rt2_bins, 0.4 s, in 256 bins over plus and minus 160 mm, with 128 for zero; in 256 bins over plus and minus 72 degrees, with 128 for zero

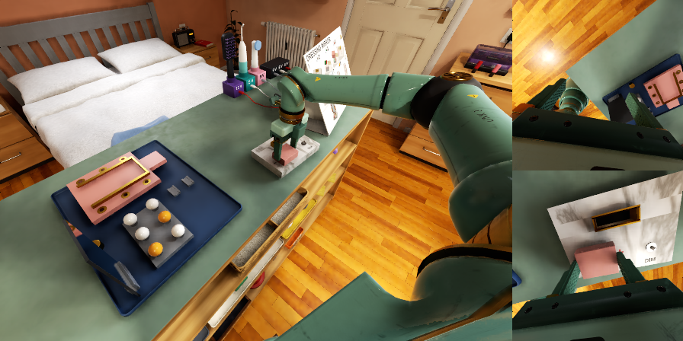R 534 -371 59, 1 1 -100, 23 -97 -1, 66. L 370 370 323, 1 0 -100, 87 -50 0, 110. Base. Head -30 47. Camera 146 -39 505, 59 -34 -73, -50 -87 0

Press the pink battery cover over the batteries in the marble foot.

0 128 129 140 128 128 128 74 128 128 128 128 128 128 0 128 128 128 128 128
